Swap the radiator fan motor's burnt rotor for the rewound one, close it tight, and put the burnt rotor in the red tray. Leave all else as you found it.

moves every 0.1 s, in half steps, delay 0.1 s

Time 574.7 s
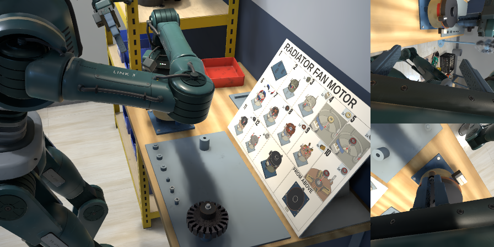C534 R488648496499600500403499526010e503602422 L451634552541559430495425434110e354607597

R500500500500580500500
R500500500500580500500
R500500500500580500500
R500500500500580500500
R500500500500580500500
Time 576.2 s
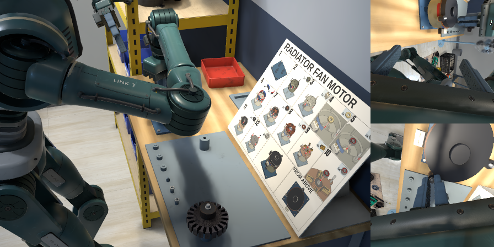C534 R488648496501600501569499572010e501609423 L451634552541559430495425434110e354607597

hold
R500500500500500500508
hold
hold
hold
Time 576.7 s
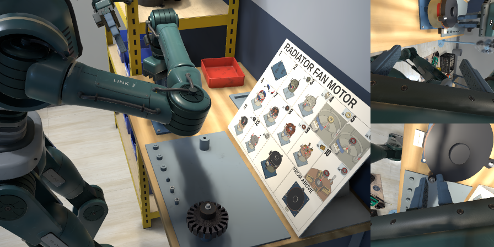C534 R488648496501600500570499572018e501609423 L451634552541559430495425434110e354607597

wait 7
R500500500500486500500
R500500500500462500500
R500500500500444500500
R500500500500438500500
R500500500500438500500
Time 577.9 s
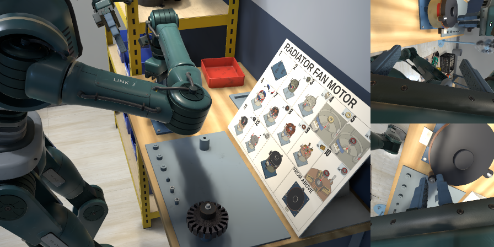C534 R488648496500600501550499586018e502608423 L451634552541559430495425434110e354607597

R500500500500438500500
R500500500500438500500
R500500500500438500500
R500500500500436500500
R500500500500438500500
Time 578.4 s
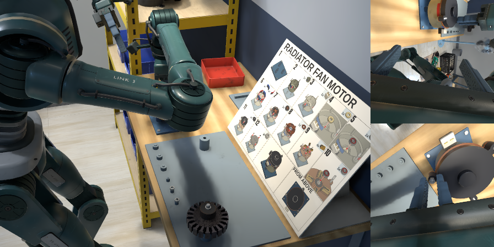C534 R488648496500600501495499600018e502606422 L451634552541559430495425434110e354607597

R502500499500438500500
R502500499500438500500
R500500500500438500500
R498500501500438500500
R500498503500438500500
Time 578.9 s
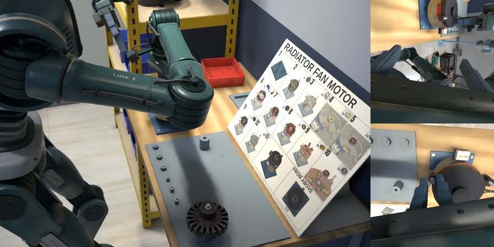C534 R488648495500600500441499580018e503604422 L451634552541559430495425434110e354607597

R501498502500438500500
R500500500500438500500
R499502498500438500500
R499500498500438500500
R500500500500438500500
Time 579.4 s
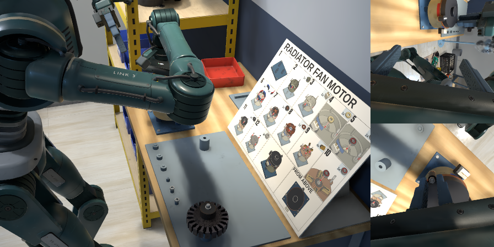C534 R488648496500600500406500534018e503602422 L451634552541559430495425434110e354607597

R502500499501438502500
R500500500501438502500
R500500500500438500500
R498500501500438500500
R500500500500438500500
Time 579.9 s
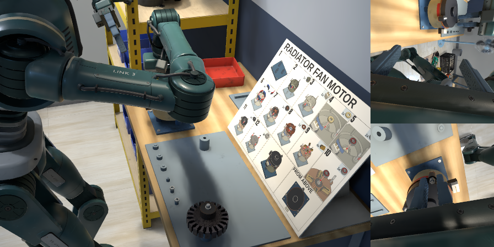C534 R488648495499600500403499477018e503601422 L451634552541559430495425434110e354607597

R500500500500438500500
R500500500500438500500
R500500500500452500500
R500500500500476500500
hold
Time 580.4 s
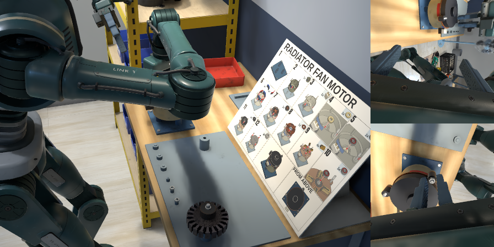C534 R488648495499600500428499430018e503599422 L451634552541559430495425434110e354607597

hold
R500500500500500500500
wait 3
R500500500500500500495
hold
R500500500500500500496
R500500500500500500496
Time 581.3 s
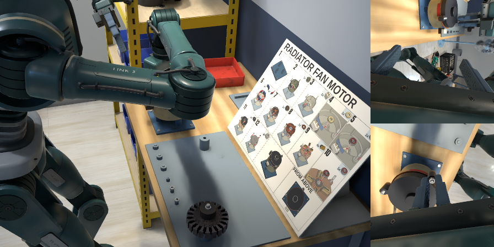C534 R488648495499600500430499428013e503599422 L451634552541559430495425434110e354607597

hold
R500500500500500500497
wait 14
R500500500500518500500
R500500500500550500500
R500500500500572500500
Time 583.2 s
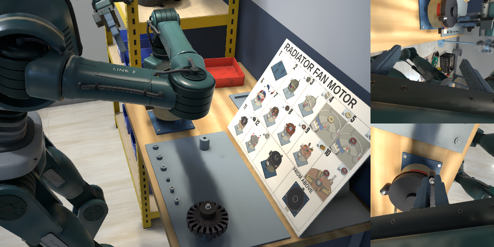C534 R488648495499600500427499432010e503599422 L451634552541559430495425434110e354607597

R500500500500580500500
R500500500500582500500
R500500500500580500500
R500500500500580500500
R500500500500580500500
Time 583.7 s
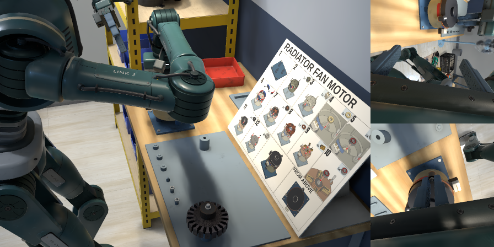C534 R488648495499600500400499496010e503601422 L451634552541559430495425434110e354607597

R500500500500580500500
R500500500500580500500
R499500498500580500500
R499500498500580500500
R500500500500580500500
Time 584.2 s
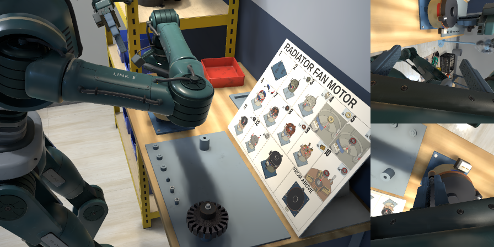C534 R488648496500600501424499565010e503603422 L451634552541559430495425434110e353607597

R500500500500580500500
R500500500500580500500
R500500500500580500500
R500500500500582500500
R500500500500580500500
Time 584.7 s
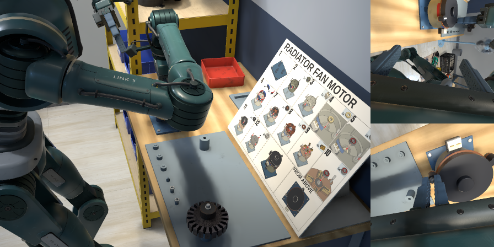C534 R488648496500600501489499599010e502606422 L451634552541559430495425434110e354607597

R500500500500580500500
R500500500501580502500
R500500500501582502500
R500500500500562500500
R500500500500530500500
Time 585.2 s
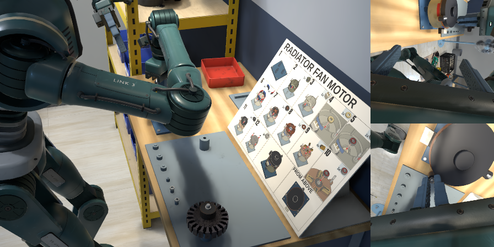C534 R488648496500600501560499580010e501609423 L451634552541559430495425434110e354607597

hold
hold
R500500500500500500508
hold
hold
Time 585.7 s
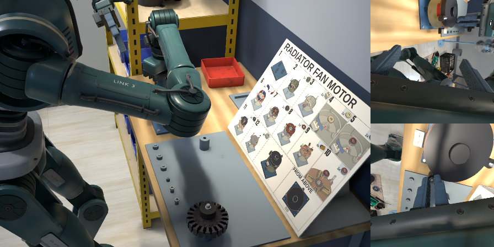C534 R488648495501600501570499571012e501610423 L451634552541559430495425434110e354607597

hold
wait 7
R500500500500486500500
R500500500500462500500
R500500500500444500500
R500500500500438500500
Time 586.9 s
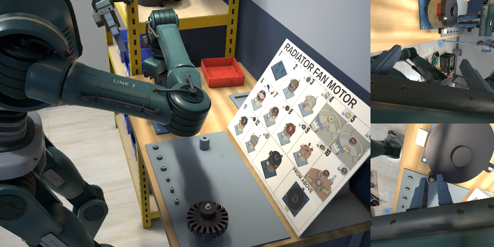C534 R488648496500600501560499580018e501609423 L451634552541559430495425434110e354607597

R500500500500438500500
R500500500500438500500
R500500500500438500500
R500500500500438500500
R500500500500438500500
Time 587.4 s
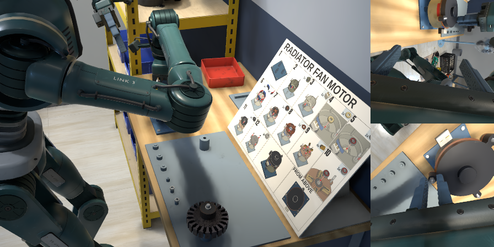C534 R488648496500600501506499600018e502607422 L451634552541559430495425434110e354607597

R500500500500438500500
R500500500500438500500
R500500500500438500500
R500500500500438500500
R500500500500438500500
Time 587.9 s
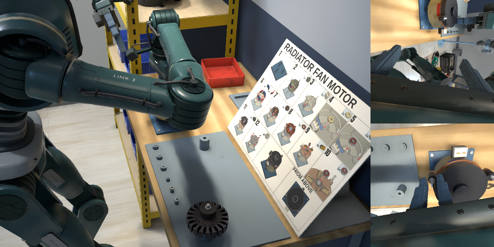C534 R488648496499600501450499587018e502605422 L451634552541559430495425434110e354607597

R500500500500438500500
R500500500500438500500
R500500500500438500500
R500500500500438500500
R500500500500438500500
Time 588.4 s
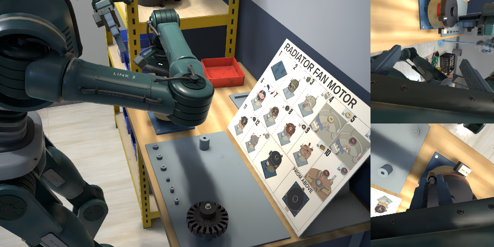C534 R488648496499600500411499546018e503603422 L451634552541559430495425434110e354607597

R500500500500438500500
R500500500500438500500
R500498500501438502500
R500500500501438502500
R502500499500438500500
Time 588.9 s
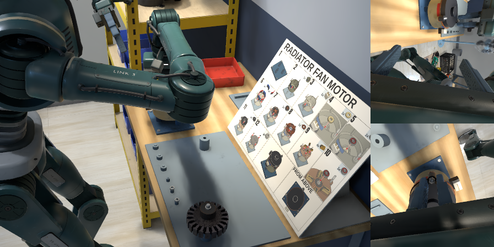C534 R488648495499600500401499489018e503601422 L451634552541559430495425434110e354607597

R500500500500438500500
R500500500500438500500
R500500500500438500500
R500500500500452500500
R498500501500476500500
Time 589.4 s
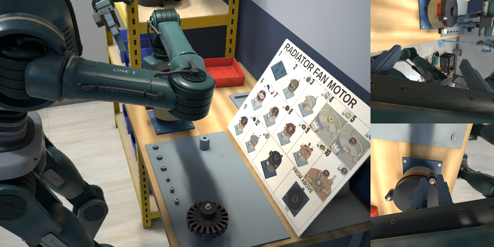C534 R488648495499600499423499436018e503600422 L451634552541559430495425434110e354607597

hold
hold
hold
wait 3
R500500500500500500495
hold
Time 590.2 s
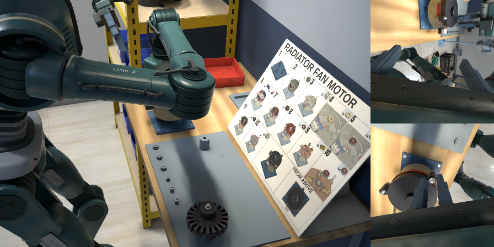C534 R488648495499600499430499428017e503599423 L451634552541559430495425434110e354607597

R500500500500500500496
hold
R500500500500500500497
hold
hold
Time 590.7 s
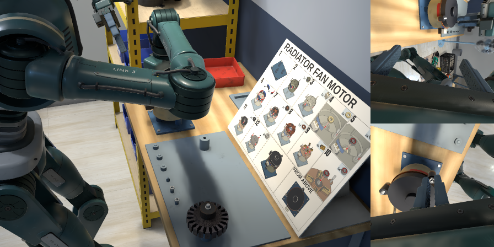C534 R488648495499600499430499428010e503599423 L451634552541559430495425434110e354607597

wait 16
R500500500500518500500
R500500500500550500500
R500500500500574500500
R500500500500580500500
R502500499500580500500
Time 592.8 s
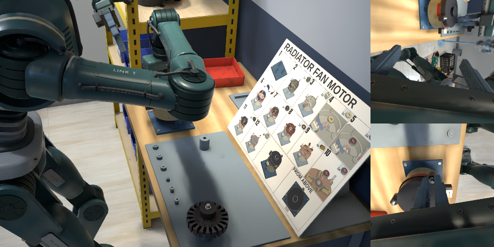C534 R488648495499600499408499460010e503600422 L451634552541559430495425434110e354607597

R502500499500580500500
R502500499500580500500
R500500500500580500500
R500500500500580500500
R500500500500582500500
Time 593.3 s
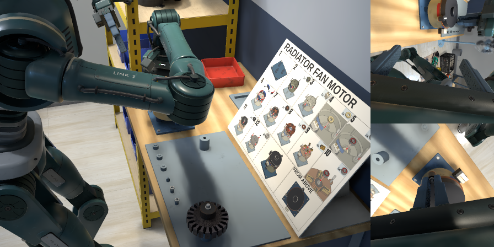C534 R488648496499600501406499533010e503602422 L451634552541559430495425434110e353607597

R500500500500582500500
R499500498500580500500
R499500498500578500500
R500500500498580501500
R500500500498582501500
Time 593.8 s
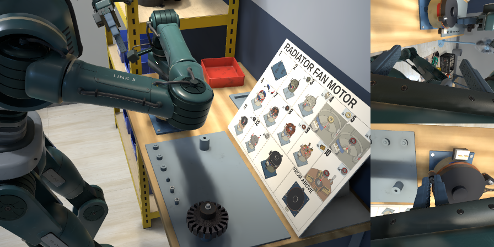C534 R488648496500600501454499589010e502605422 L451634552541559430495425434110e354607597

R500500500500580500500
R500500500500580500500
R500500500500580500500
R500500500500580500500
R500500500500580500500
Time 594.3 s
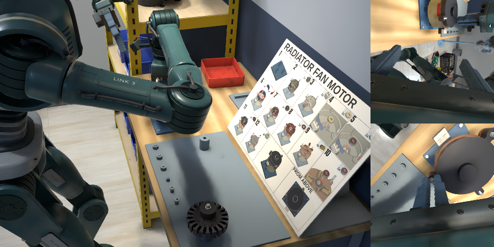C534 R488649496500600501527499596010e502607422 L451634552541559430495425434110e354607597

R500500500500580500500
R500500500500562500500
R500500500500530500500
R500500500500508500500
hold
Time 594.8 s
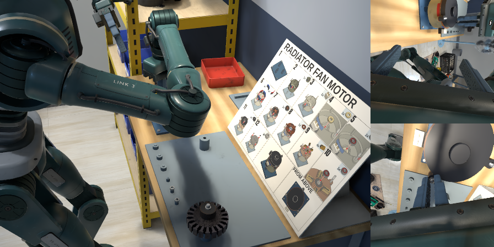C534 R488649495501600501570499571010e501610423 L451634552541559430495425434110e353607597

hold
R500500500500500500508
hold
hold
hold
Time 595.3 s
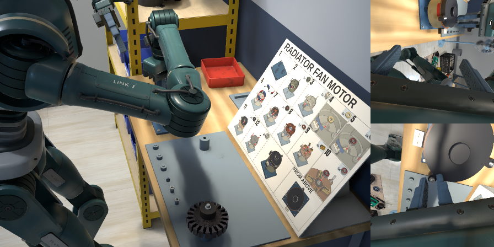C534 R488649495501600501570499571018e501610423 L451634552541559430495425434110e354607597

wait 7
R500500500500486500500
R500500500500462500500
R500500500500444500500
R500500500500438500500
R500500500500438500500
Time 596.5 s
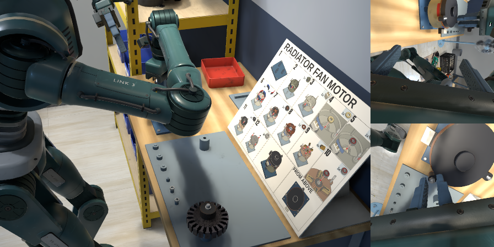C534 R488649496500600501546499589018e501609423 L451634552541559430495425434110e354607597

R500500500500438500500
R500500500500438500500
R500500500500438500500
R500500500500438500500
R500500500500436500500
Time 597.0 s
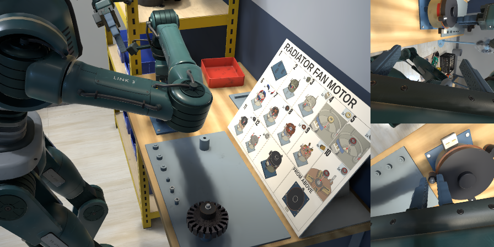C534 R488649496500600501489499599018e502607422 L451634552541559430495425434110e354607597

R500500500500438500500
R500500500500438500500
R500500500500438500500
R500500500500438500500
R500500500500438500500
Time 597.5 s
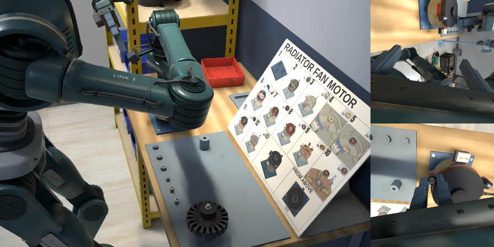C534 R488649496499600501436499577018e503604422 L451634552541559430495425434110e354607597

R500500500500438500500
R500500500500438500500
R498500501500438500500
R498500501500438500500
R500500500500438500500
